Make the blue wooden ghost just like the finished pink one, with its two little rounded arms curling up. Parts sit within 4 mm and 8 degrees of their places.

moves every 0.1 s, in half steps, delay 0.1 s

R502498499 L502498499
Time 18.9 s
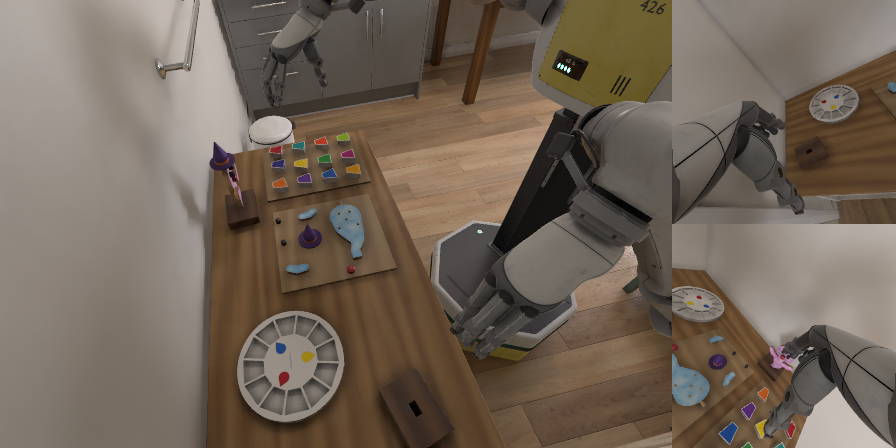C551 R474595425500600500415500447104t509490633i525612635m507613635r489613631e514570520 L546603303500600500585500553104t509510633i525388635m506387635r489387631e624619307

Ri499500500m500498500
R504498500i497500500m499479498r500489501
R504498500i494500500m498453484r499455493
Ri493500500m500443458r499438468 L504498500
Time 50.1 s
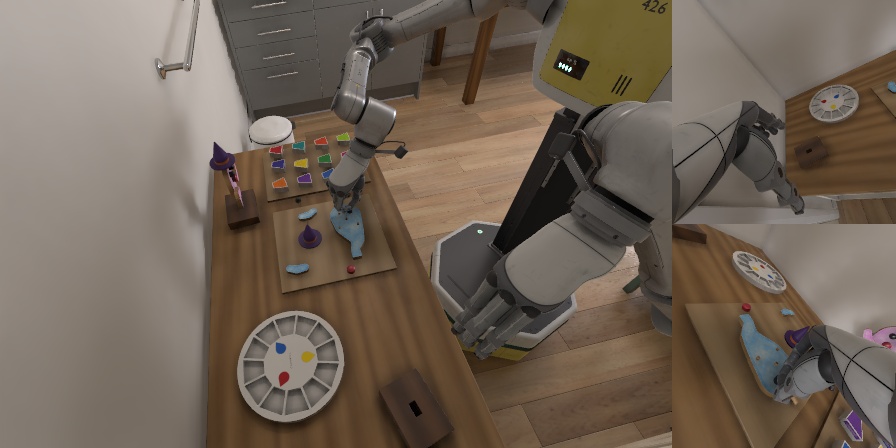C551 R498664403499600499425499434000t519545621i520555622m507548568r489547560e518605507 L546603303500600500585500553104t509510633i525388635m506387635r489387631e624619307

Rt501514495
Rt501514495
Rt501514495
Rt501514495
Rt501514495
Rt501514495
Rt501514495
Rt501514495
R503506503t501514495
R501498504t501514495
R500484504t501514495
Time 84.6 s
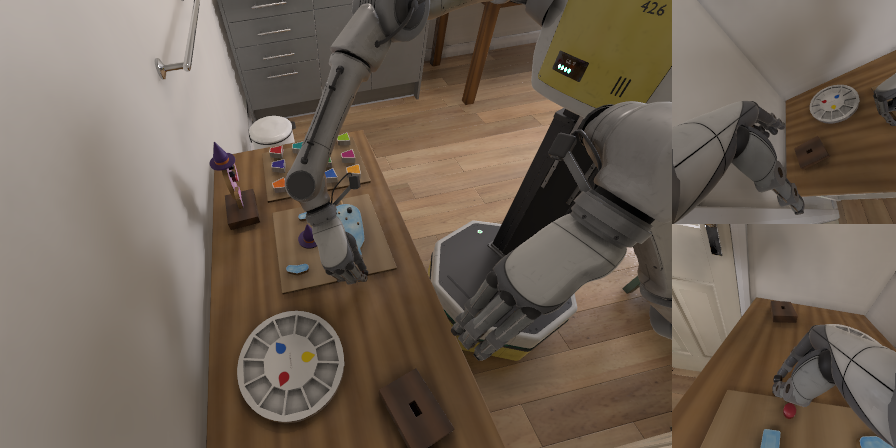C551 R504661351546589500500500400002t516537634i518562636m507548573r489545565e520555418 L546603303500600500585500553104t509510633i525388635m506387635r489387631e624619306

R519506461495512470500
R519506461497514469500
R519506461497514469500e518592497
R516510470496512474500
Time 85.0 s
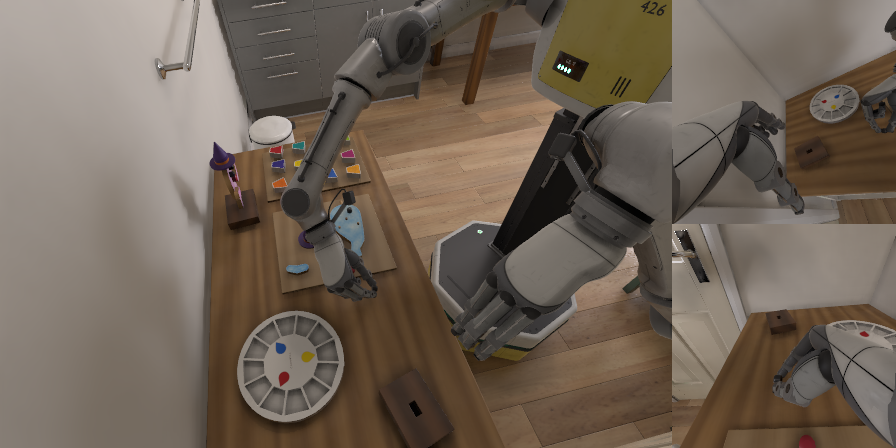C551 R509662342564576494491500400002t516537634i518562636m507548573r489545565e522568416 L546603303500600500585500553104t509510633i525388635m506387635r489387631e624619306

R512518481497510482500
R510522488498504490500e532578488
R508518493499502496500
hold
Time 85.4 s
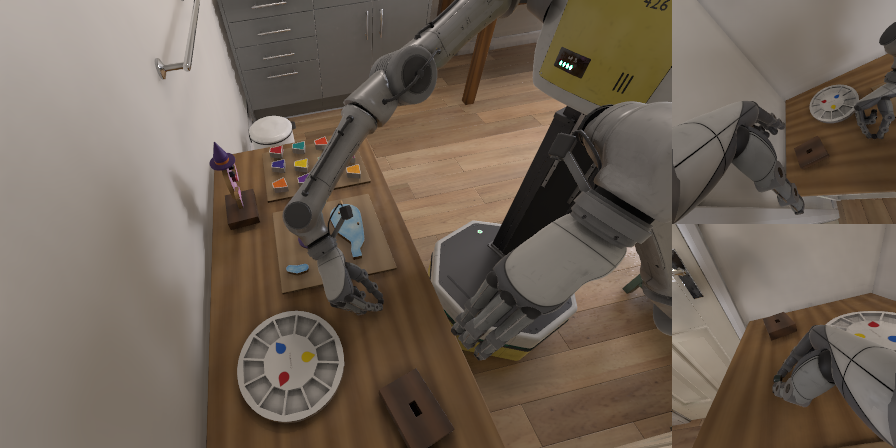C551 R511666337573568490486500401002t516537634i518562636m507548573r489545565e527584415 L546603303500600500585500553104t509510633i525388635m506387635r489387631e625618307

hold
R505496507
hold
hold
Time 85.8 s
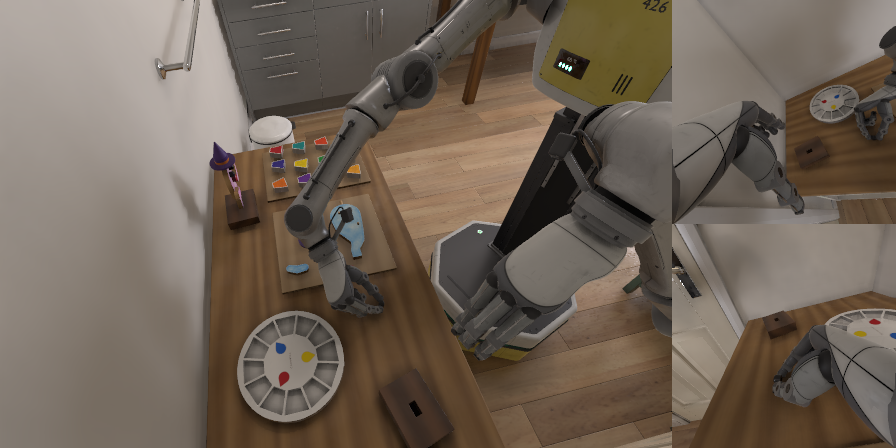C551 R511667336573568490486500401002t516537634i518562636m507548573r489545565e528586414 L546603303500600500585500553104t509510633i525388635m506387635r489387631e624618307

R503498503
R504500505
R505502507
hold
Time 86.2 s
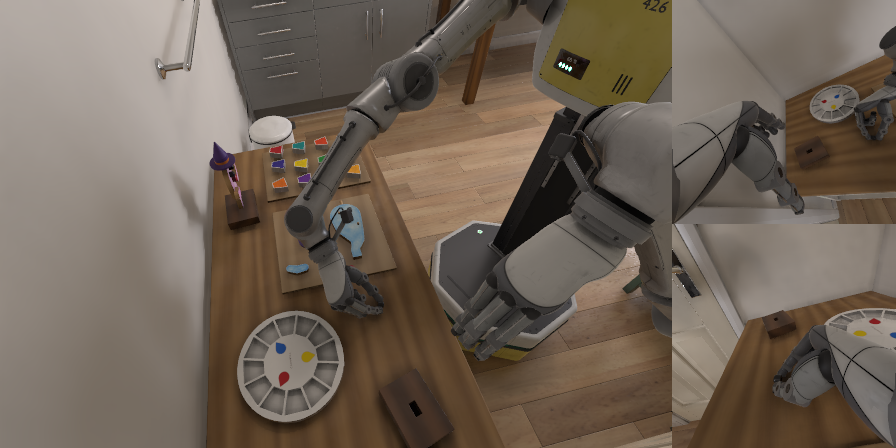C551 R511667336572568490486500401002t516537634i518562636m507548573r489545565e529587414 L546603303500600500585500553104t509510633i525388635m506387635r489387631e624618307

R504500505
R504500505
R507500506
R507498506
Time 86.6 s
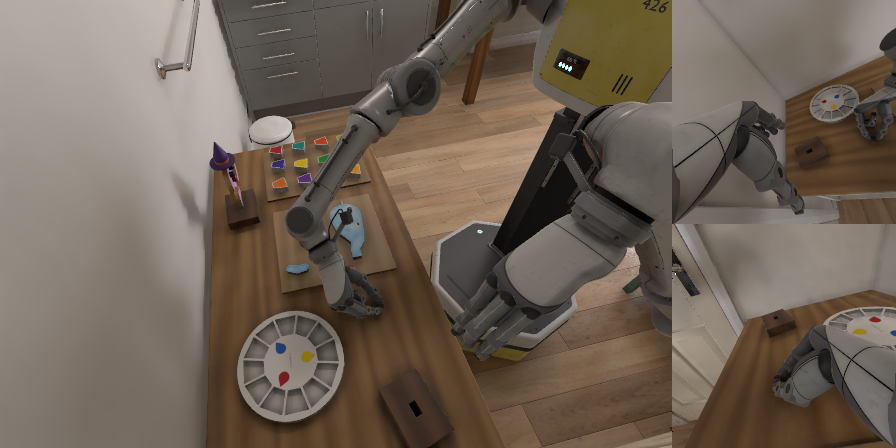C551 R511668336572568490486500401002t516537634i518562636m507548573r489545565e530590414 L546603303500600500585500553104t509510633i525388635m506387635r489387631e624618307

R505498507
Re519526495
R505500507t502504500i500495499e519526495
Rt502504500
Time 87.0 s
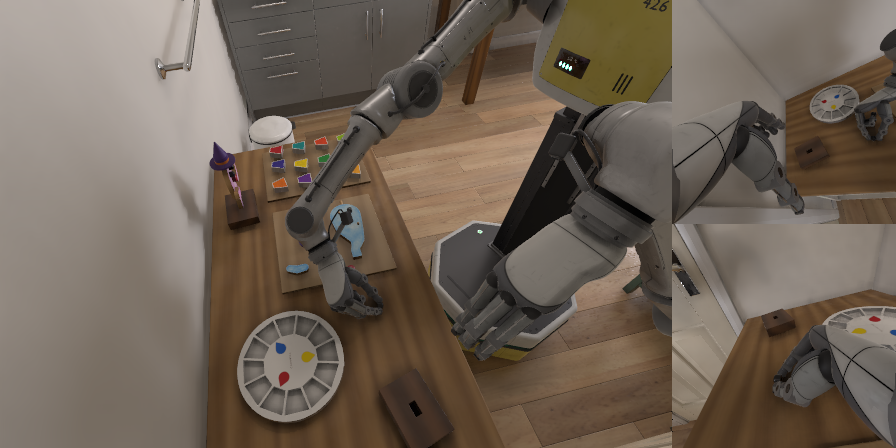C551 R511669336572568490486500401001t516537634i518562636m507548573r489545565e531591414 L546603303500600500585500553104t509510633i525388635m506387635r489387631e624618307

R507496506t502504499
Rt502504499i501494498
hold
hold
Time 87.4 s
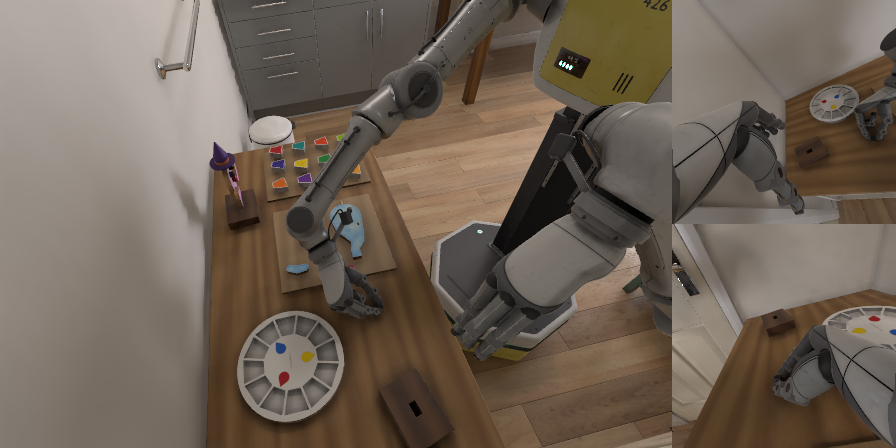C551 R511669336573568490486500401001t516537634i517562636m507548573r489545565e531592414 L546603303500600500585500553104t509510633i525388635m506387635r489387631e625618307

hold
hold
Rt501503499i500496499
Rt500501500i500499500
R507494506t500499500i500501500
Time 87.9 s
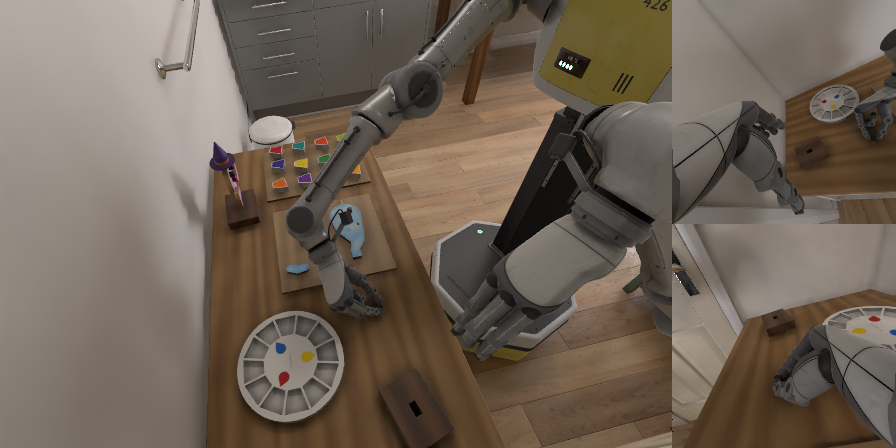C551 R511669336573568490486500401001t516537634i517563636m507548573r489545565e531591414 L546603303500600500585500553104t509510633i525388635m506387635r489387631e625618307

hold
Rt500499500
Rt500499500i500501500
Rt499497500i499503500
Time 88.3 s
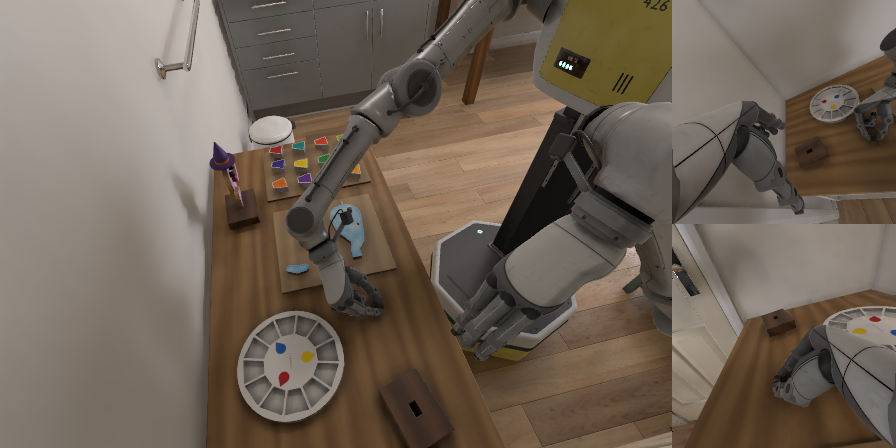C551 R511669336573568490486500401003t516536634i517563636m507548573r489545565e531590414 L546603303500600500585500553104t509510633i525388635m506387635r489387631e625618307

Rt499495500i499505500
hold
Ri500502500
hold
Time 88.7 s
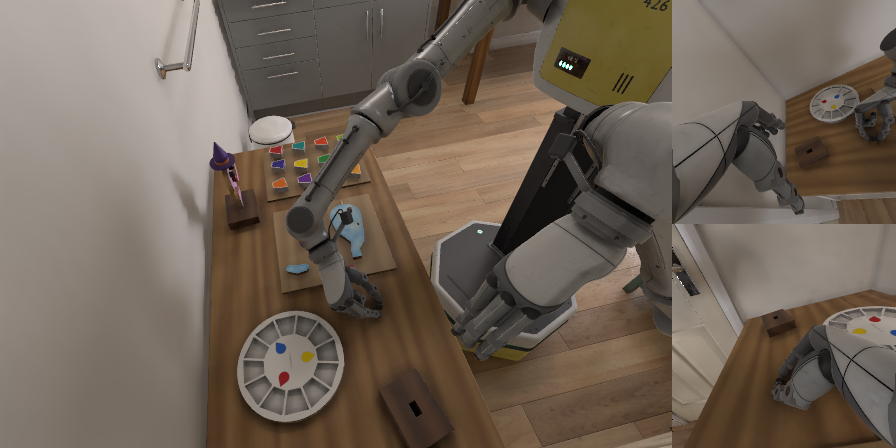C551 R511668336573568490486500401010t515532634i516568636m507548573r489545565e531590414 L546603303500600500585500553104t509510633i525388635m506387635r489387631e625618307

hold
hold
Rt500499500
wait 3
R506492504500500504500t500497500i500503500m500500502r500500502
R508488503500498511500t499496500r500499504
R508482505503498518500m500500502r500499505
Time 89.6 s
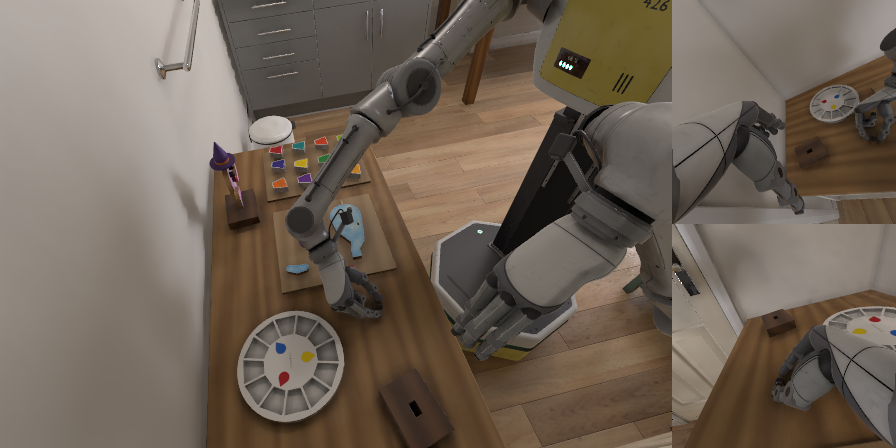C551 R511668336572569490486500401011t515531634i517568636m507548573r489545565e529588414 L546603303500600500585500553104t509510633i525388635m506387635r489387631e625618307

R510478505503498525500t500501500m500500502
R510476505503498531500i499500499m500500502r500500502
R510478503505498535500t500502500m500500502
R508484503506500538500t500501500m500500502r500500501
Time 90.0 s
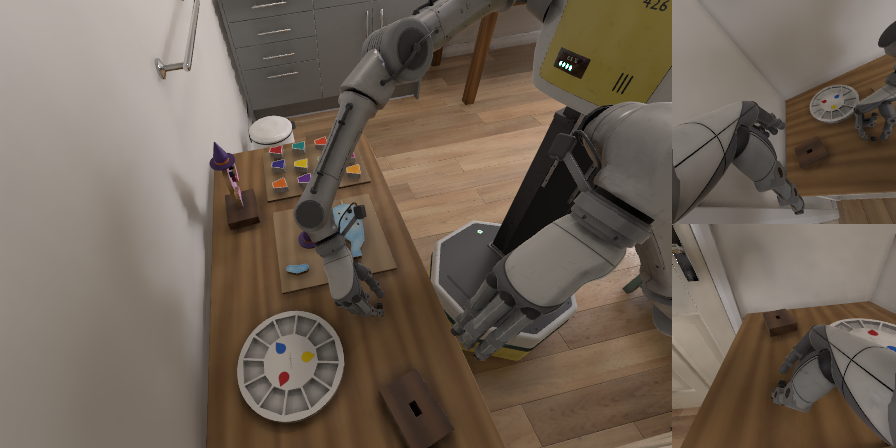C551 R512666337560580492487500401013t515529634i517570636m507548576r489544570e523570415 L546603303500600500585500553104t509510633i525388635m506387635r489387631e625618307

R510490503506500538500t500501500m500500502
R510492503504498539500m500500502
R510492503504498539500
R508494503506500538500m499500501
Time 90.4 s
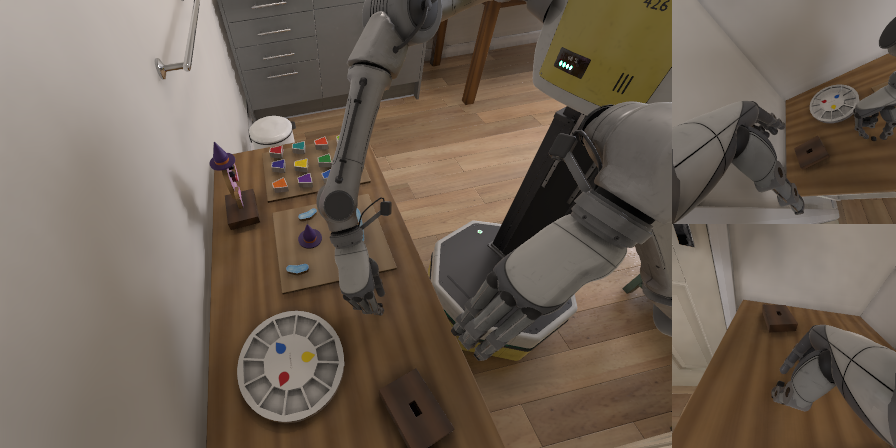C551 R513664337536593495488499401012t515530634i516570635m507547579r489544571e525553412 L546603303500600500585500553104t509510633i525388635m506387635r489387631e625618307

R508494503506500538500
R511496500506500538500m500500501
R511498500506500538500
R510498503504500539500
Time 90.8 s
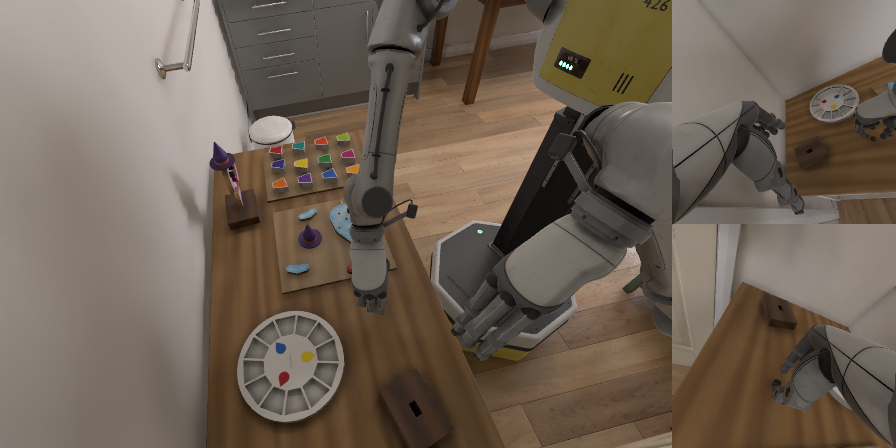C551 R513664337509600499487500401012t515531634i516570635m507547580r489544571e530543408 L546603303500600500585500553104t509510633i525388635m506387635r489387631e624618307

R510498503504500539500
R510500503506500538500e532496473
R511500500506500538500
R509502501505500536500e520510480
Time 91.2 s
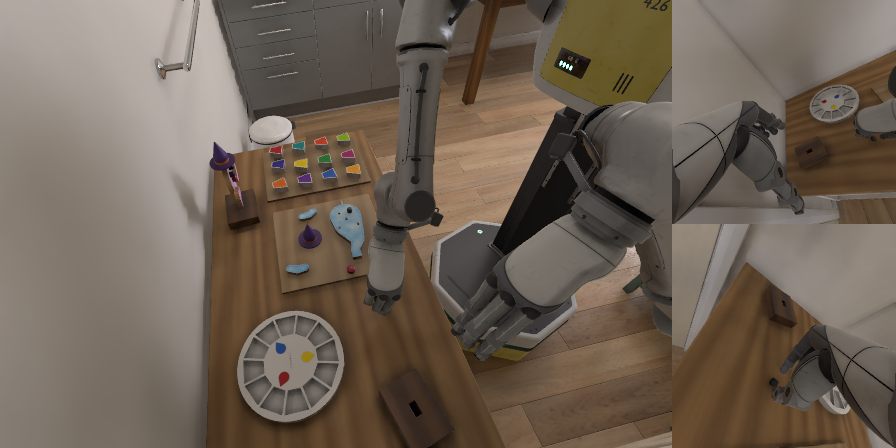C551 R513664337480598502487499401012t515531634i516571635m507547580r489544571e536539403 L546603303500600500585500553104t509510633i525388635m506387635r489387631e624618307

R509502501504498539500e518516480
R510502503504500539500e516522481
R510504503506500538500e516530481 L501498504
R509504501506500538500e516536481
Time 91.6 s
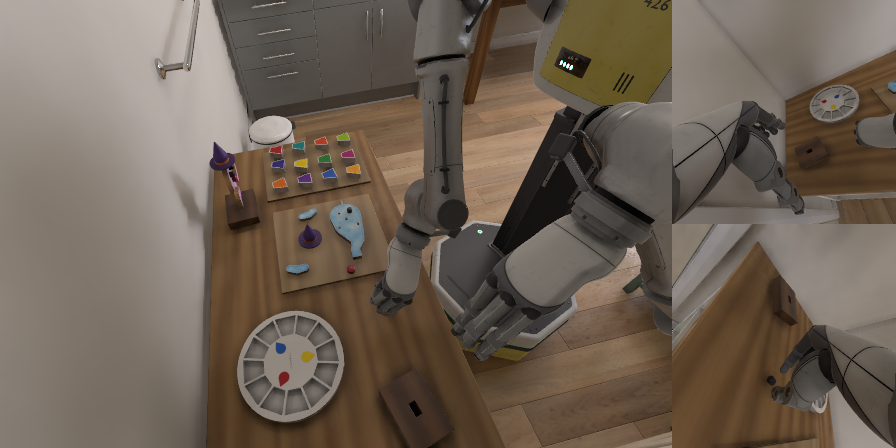C551 R514664337455589505488499401012t515531634i516571635m507547580r489544571e540541400 L546603303500600500585500553104t509510633i525388635m506387635r489387631e625618307

R507506502504500539500e516542481
R506506500504500539500e519546482 Le497500499
R507508502504500539500e519554482
R508510503504500539500e520558484
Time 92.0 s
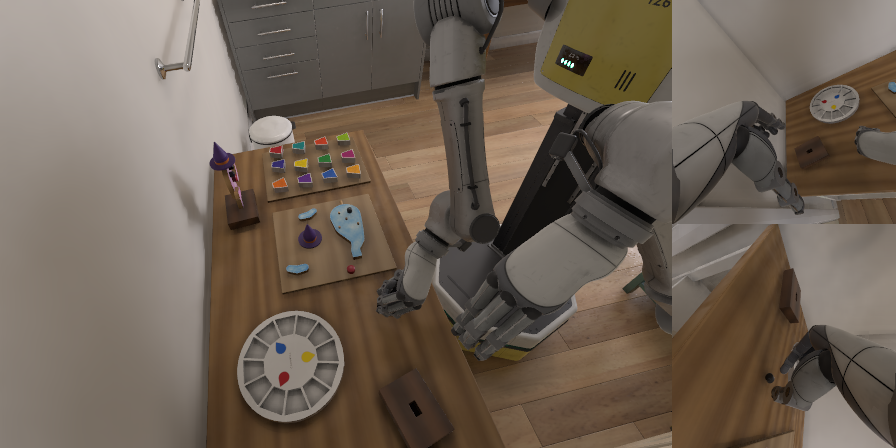C551 R514664337432573508488500401012t515531634i516571635m507547580r489544571e543548396 L546603303500600500585500553104t509510633i525388635m506387635r489387631e625617307

R507508502503500537500e518558487
R507508502504500533500e514558491
R504506500502500529500e509554496 Le503496501
R505504502502500523500e506544500
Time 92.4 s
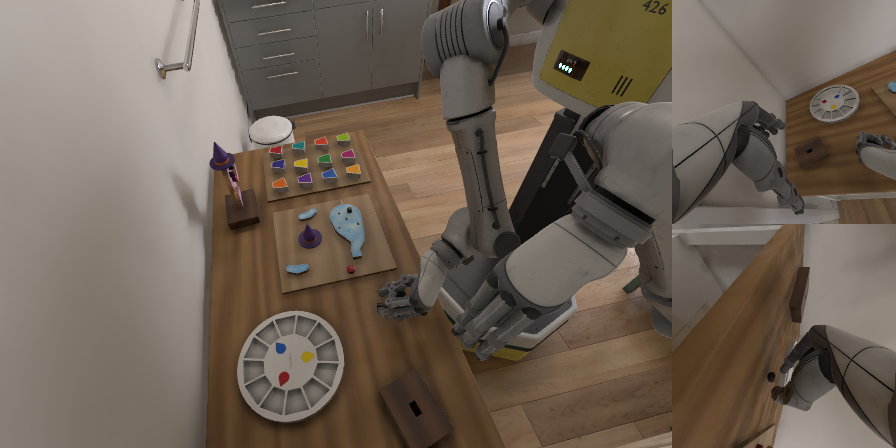C551 R515665337416553510488500401012t515531634i516571635m507547580r489544571e546559393 L546603303500600500585500553104t509510633i525388635m506387635r489387631e623619306

R503502503502500516500
Re501522502
hold
hold
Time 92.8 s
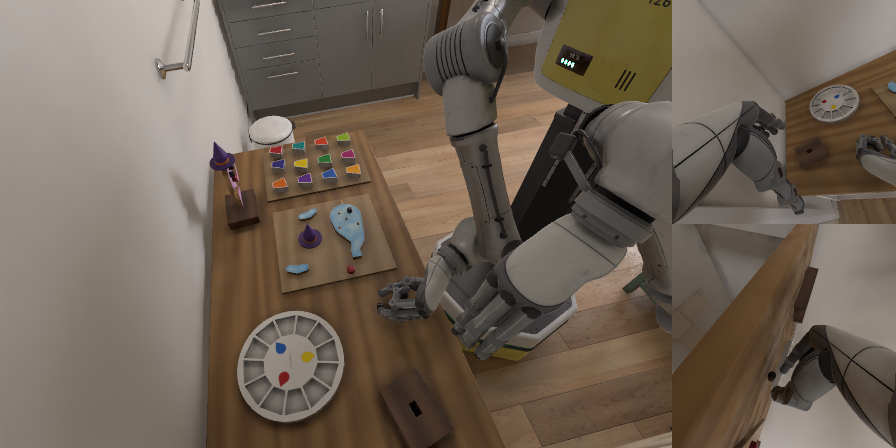C551 R515666337410542511487500401012t515531634i516571635m507547580r489544571e548566393 L546603303500600500585500553104t509510633i525388635m506387635r489387631e625618307

R501496502
hold
hold
hold
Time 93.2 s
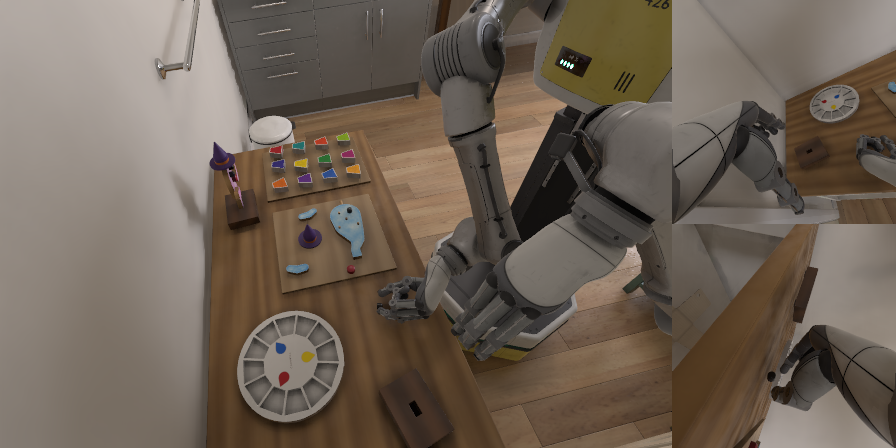C551 R515666337410542511487500401012t515531634i516571635m507547580r489544571e547565393 L546603303500600500585500553104t509510633i525388635m506387635r489387631e625618307

hold
R499500503
R500500504
R500500504
hold
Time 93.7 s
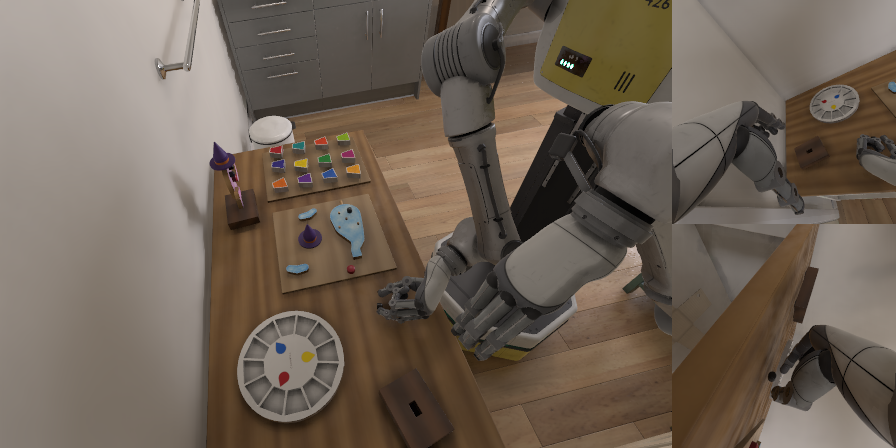C551 R515666337410542511488500401012t515531634i516571635m507547580r489544571e547566393 L546603303500600500585500553104t509510633i525388635m506387635r489387631e625618307

hold
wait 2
R498502501t500505499i501496499m500500498r500500499e490512508
R498504501t500501500i500500501m499500500r500500501e485520512
R496508501t500501500i500499500r500500501
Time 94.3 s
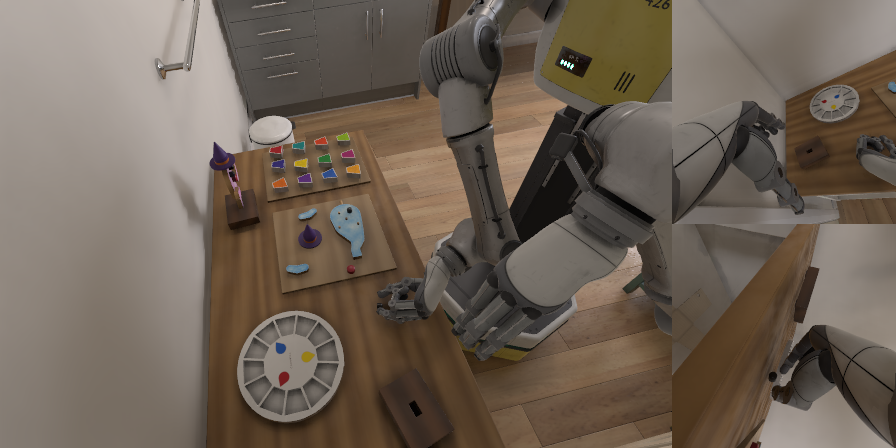C551 R515667337410542511487500401009t516533634i517569635m507547579r489544571e547566394 L546603303500600500585500553104t509510633i525388635m506387635r489387631e625618307

R496506501t500503499i500497499m500500498r500500498e487520511
R501506504t500499500i500499500m500500501r500500499e483520513
R501504504m500500501r500500501
R499502503e487516511
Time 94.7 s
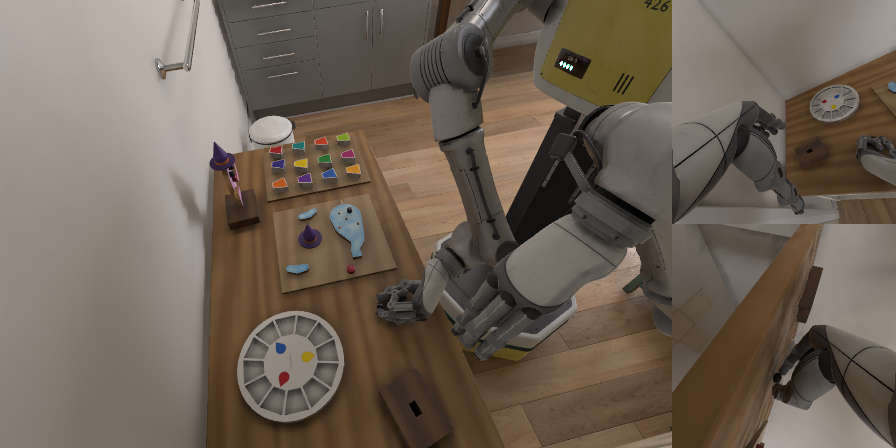C551 R514669337410542511487500401008t516533633i517568635m507547579r489544570e544570396 L546603303500600500585500553104t509510633i525388635m506387635r489387631e624618307

R498500501r500500501
R501502502e488520513
R503502501
R501502504
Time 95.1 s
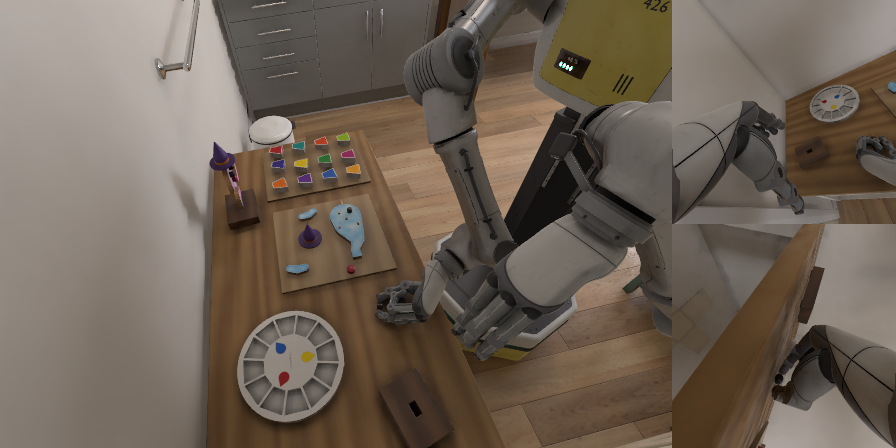C551 R514669336410542512487500401010t516532634i517569636m507547580r489544572e541572398 L546603303500600500585500553104t509510633i525388635m506387635r489387631e624618307

R501504504
R501502504
R501502504
R501498504
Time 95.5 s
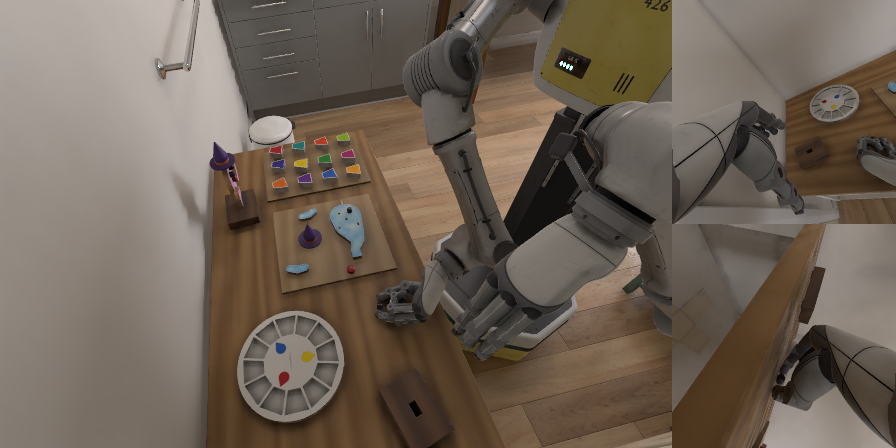C551 R514670337410542511487500401010t516532634i516569636m507547580r489544572e541574398 L546603303500600500585500553104t509510633i525388635m506387635r489387631e624618307

Rt500500501
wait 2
R499498503
hold
Rt501505500i500496500
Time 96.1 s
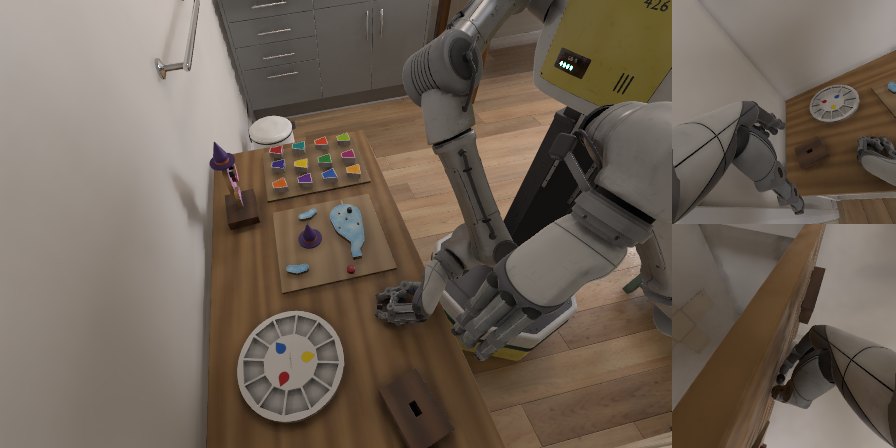C551 R514670337410542511488500401010t515532635i516569636m507547580r489544572e541573399 L546603303500600500585500553104t509510633i525388635m506387635r489387631e624618307

R501498502t501507500i500494500
Rt501507500
Rt501506500i501494500
Rt501503499i501497499
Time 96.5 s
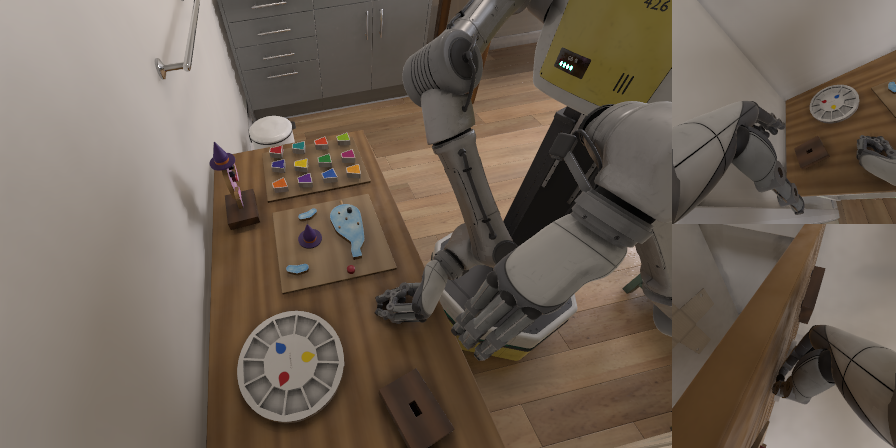C551 R514670337410542511487500401003t516537635i517565636m507547580r489544572e541573398 L546603303500600500585500553104t509510633i525388635m506387635r489387631e624618307

R501498502t501506498i501494498m500500499r500500499
Rt501507498i501494498m500500497r500500497
Rr500500497
Rm500500497r500500497
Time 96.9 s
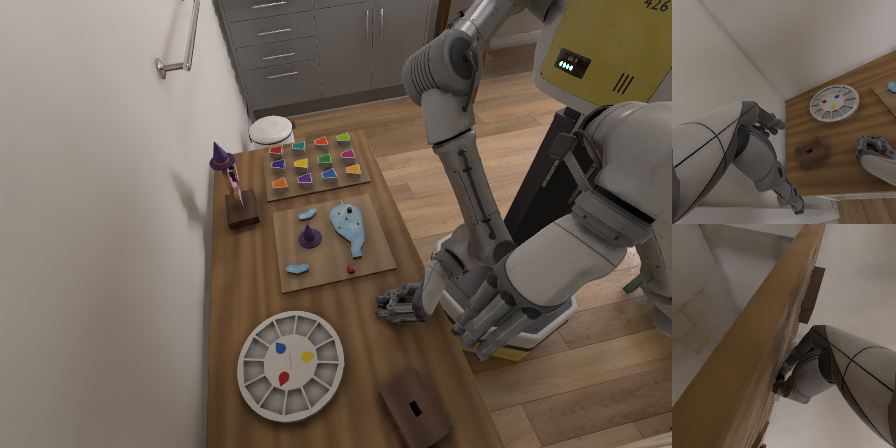C551 R514670337410542511488500401001t516538635i517564636m507547578r489544570e541573398 L546603303500600500585500553104t509510633i525388635m506387635r489387631e624618307

Rm500500497r500500497
Rm500500497r500501497
hold
hold
hold
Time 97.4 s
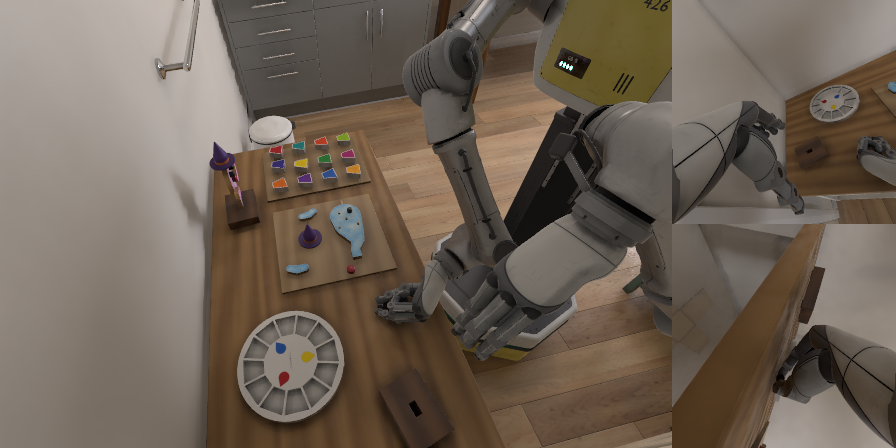C551 R514670337410542511488500401001t516538635i517564636m507548574r489545565e541573398 L546603303500600500585500553104t509510633i525388635m506387635r489387631e624618307

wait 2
Re510496492
Re528484477
Re545478466
Re550478464
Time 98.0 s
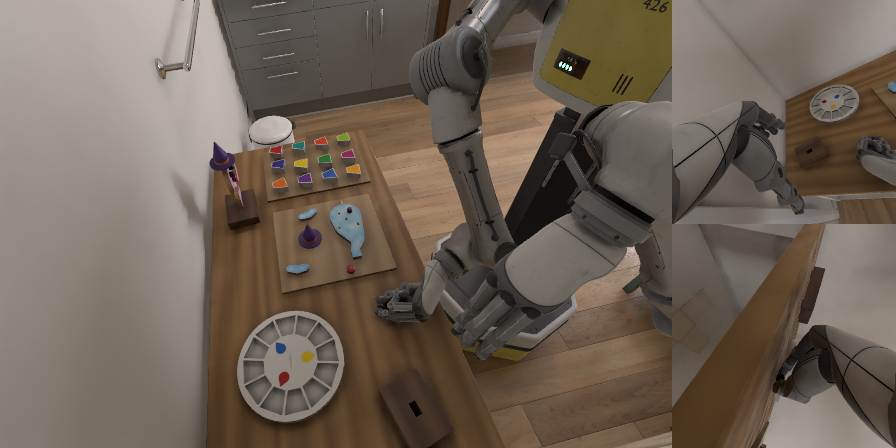C551 R514670337410542511488500401001t516538635i517564636m507548574r489545565e544571396 L546603303500600500585500553104t509510633i525388635m506387635r489387631e624618307

R501496504499500498500
R501492504500500494500
R497488503499500487500
R497490503497500480500
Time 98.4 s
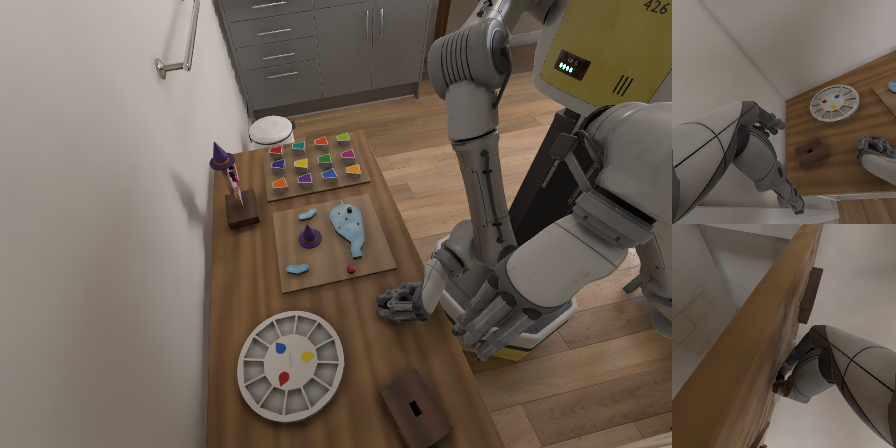C551 R514669337411545511488500401001t516538635i517564636m507548574r489545565e549567392 L546603303500600500585500553104t509510633i525388635m506387635r489387631e624618307

R495490504496500474500
R495490504496500467500
R494490502495500465500
R494492502495500464500
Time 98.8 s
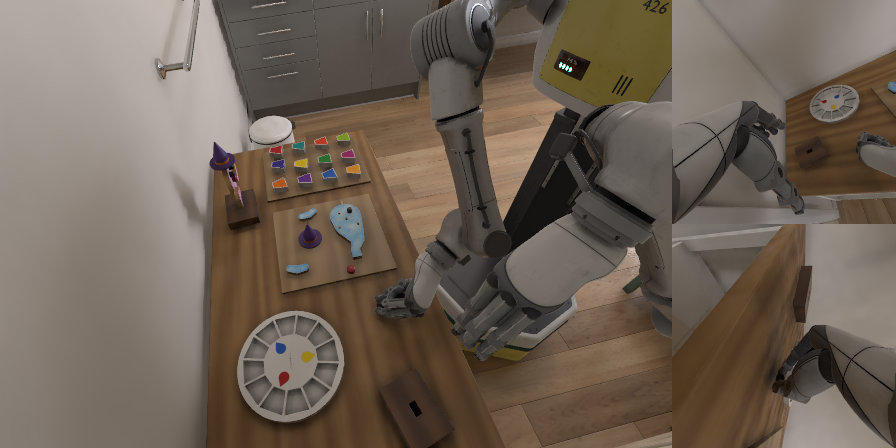C551 R514668337422562509488500401001t516538635i517564636m507547574r489545565e542560396 L546603303500600500585500553104t509510633i525388635m506387635r489387631e624618307

R494490502495500464500
R494490502494500462500
R495492504494500462500m500500499
R493494505495500464500i501494498
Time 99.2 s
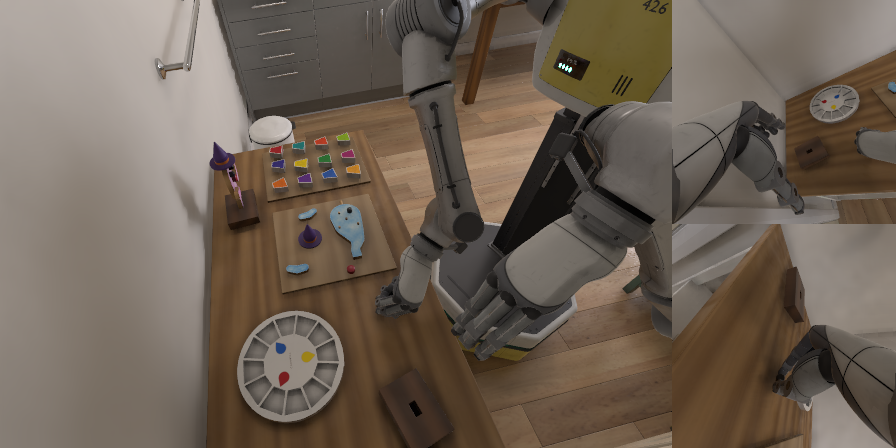C551 R513668337441580507488500401001t516538635i517564636m507548574r489545565e533554403 L546603303500600500585500553104t509510633i525388635m506387635r489387631e624618307

R491494505495500464500m500500499r500500499
R491494505497500463500
R493494505497500463500m500500499
R494496507495500464500
